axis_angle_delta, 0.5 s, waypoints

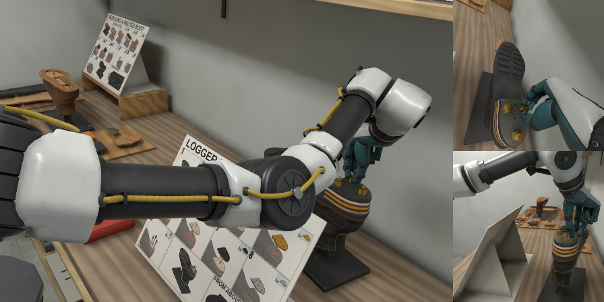R 522 -627 237, 0 0 -100, 99 15 0, 10, tips 14 34 124, 24 59 125, 6 58 124, -10 40 63, -21 39 57. Base. Camera -270 -427 658, 89 9 -44, 12 -99 4

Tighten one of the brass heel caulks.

position: 0.0 0.1 0.0; rotation: -0.01 0.01 -1.00 22.4; gripper: 0.0; thumb: 0.2 1.7 -0.6; index: -0.1 -0.8 -0.3; middle: 0.0 -0.8 -0.3; ring: 0.0 0.0 -0.5; little: 0.0 0.0 -0.3
base: 0.0 0.0 0.0
